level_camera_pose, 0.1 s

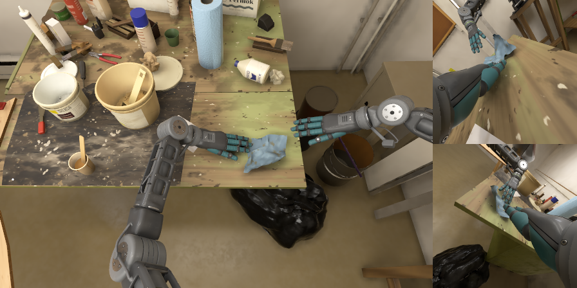R 322 748 397, -8 99 10, -99 -9 13, 28, tips 55 104 75, 27 143 98, 4 151 105, -17 145 97. L -12 820 387, 19 98 12, -98 19 0, 30, tips 56 -104 74, 27 -144 96, 4 -153 102, -17 -143 100. Base. Camera 1587, -3 89 46, 100 4 0
R580687349492599510401491513028t500500500i500500500m500500500r500500500 L497705347519598512402519500030t500500500i500500500m500500500r500500500 B500500500

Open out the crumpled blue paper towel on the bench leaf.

R580687349492599510401491513029i500500499m500502497 L494710345508599510400508499015i500526520m499528522r500497496
